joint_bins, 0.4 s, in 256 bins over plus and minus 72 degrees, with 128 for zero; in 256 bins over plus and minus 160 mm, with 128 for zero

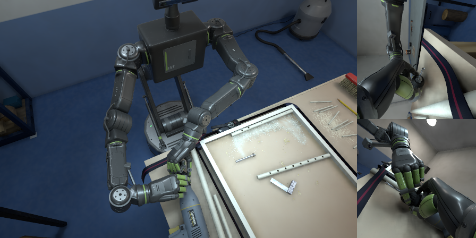R joints 78 30 -43 27 126 -92 -83, 626 -229 986, 11 64 -76, 13 75 65, 18, tips 16 23 124, 16 68 125, 6 44 69, -10 40 62, -21 39 56. L joints 92 -4 -86 67 -119 38 156, 596 -222 984, 73 -11 -67, 6 99 -9, 18, tips 9 -24 124, 17 -70 125, 6 -43 69, -10 -40 61, -21 -40 55. Torso joints 329. Camera 799 -320 1743, -48 21 -85, 41 91 -1

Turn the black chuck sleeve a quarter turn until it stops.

128 128 128 128 128 128 128 8 128 128 128 128 128 128 128 128 126 128 129 126 127 128 127 114 138 139 130 146 104 125 6 129 128 128 128 128 128 128 128 126 128 127 125 128 128 127 128
